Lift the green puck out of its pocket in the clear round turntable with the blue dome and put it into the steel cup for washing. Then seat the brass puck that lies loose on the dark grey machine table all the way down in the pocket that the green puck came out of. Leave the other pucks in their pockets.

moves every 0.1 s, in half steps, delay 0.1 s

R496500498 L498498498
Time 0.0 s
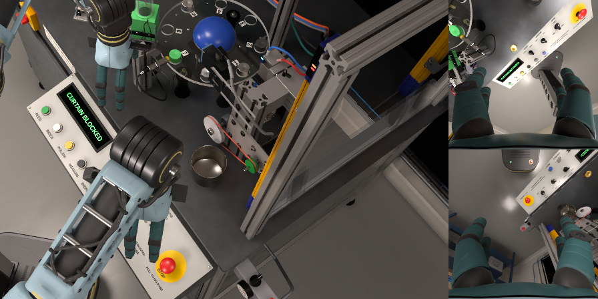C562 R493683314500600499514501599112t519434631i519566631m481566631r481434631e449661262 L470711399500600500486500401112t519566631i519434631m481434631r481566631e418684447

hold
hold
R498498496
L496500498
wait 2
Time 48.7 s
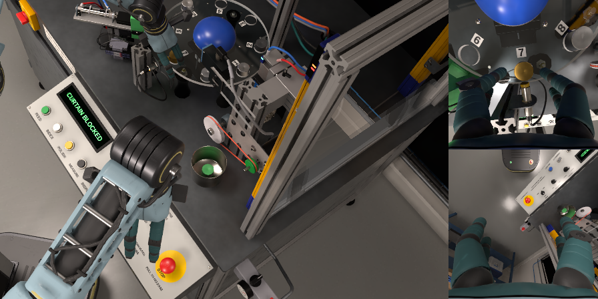C562 R493683314500600499514501599112t519434631i519566631m481566631r481434631e449661262 L494754449522597512549499413050t519533631i519467631m481439631r481554631e411667443

L498442498
L500434498
L498434500
L498454498
L496476498
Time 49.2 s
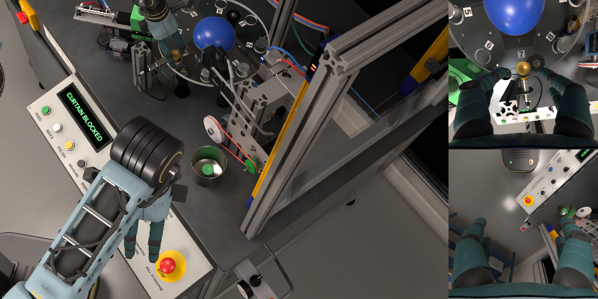C562 R493683314500600499514501599112t519434631i519566631m481566631r481434631e449661262 L494740449523597512548499413050t519533631i519467631m481439631r481554631e408663441

L498492498
hold
hold
L493494491t500514500i500486500m500514500r500493500
L486488483500502502500t500526500i500474500m500502500r500505500
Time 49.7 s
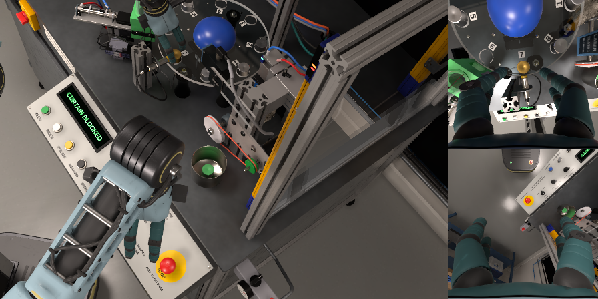C562 R493683314500600499514501599112t519434631i519566631m481566631r481434631e449661262 L494739449522597511548499413051t519533631i519466631m481439631r481554631e407662441

L481480474500506502500t500530500i500469500m500493500r500513500
L476474467498508504500i500478499
L473470459498508504500
L471466455497510506500
L470464451497510506500
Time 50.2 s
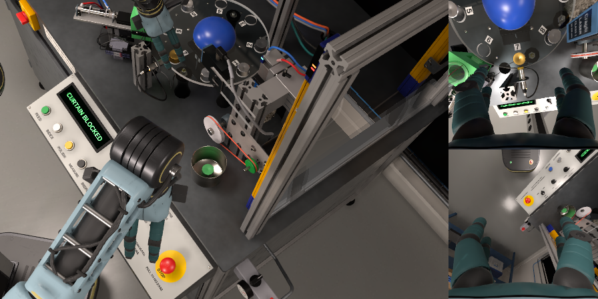C562 R493683314500600499514501599112t519434631i519566631m481566631r481434631e449661262 L490734443521597510544500410112t519566631i519435631m481435631r481566631e403659439

L470462447497512506500
L470460445499512506500
L470462445497512506500
L470464445497514506500
L469468443497516508500
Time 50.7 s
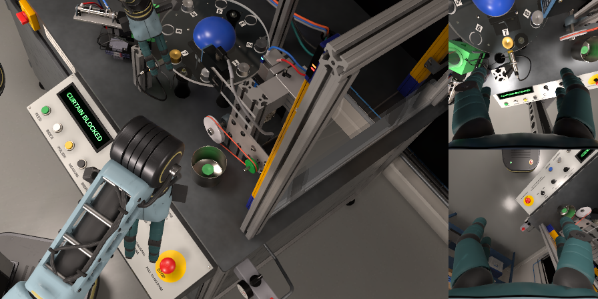C562 R493683314500600499514501599112t519434631i519566631m481566631r481434631e449661262 L484727432518598508537500407112t519566631i519434631m481434631r481566631e400656437

L471470441497522508500
L473474441497526510500
L475474438497528510500
L475474438497528512500
L475472438499528510500
